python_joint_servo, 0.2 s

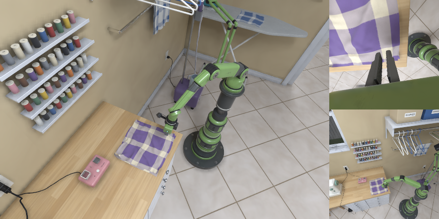R joints -17 62 72 -19 49 -133, 518 139 811, 10 -5 -99, -61 -79 -2, 13. Camera 816 718 1866, -26 -56 -78, -94 35 6
arm.servo_j([-0.295, 1.078, 1.258, -0.335, 0.848, -2.324])
arm.gripper.move(0.013)

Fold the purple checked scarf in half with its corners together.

arm.servo_j([-0.270, 1.071, 1.274, -0.305, 0.891, -2.315])
